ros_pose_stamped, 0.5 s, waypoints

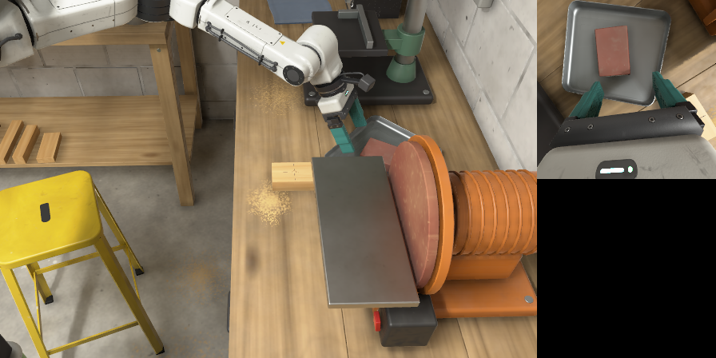R 460 -704 76, -20 -43 -88, -91 42 0, 86. Camera -388 -489 841, 68 -2 -73, -2 -100 0
pose: {position: {x: 0.4602, y: -0.7035, z: 0.0760}, orientation: {x: 0.523, y: -0.817, z: 0.132, w: 0.207}}
gripper: {position: 0.0859}

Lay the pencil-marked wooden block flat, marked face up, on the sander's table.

pose: {position: {x: 0.3827, y: -0.5446, z: 0.0911}, orientation: {x: 0.695, y: -0.698, z: 0.123, w: 0.125}}
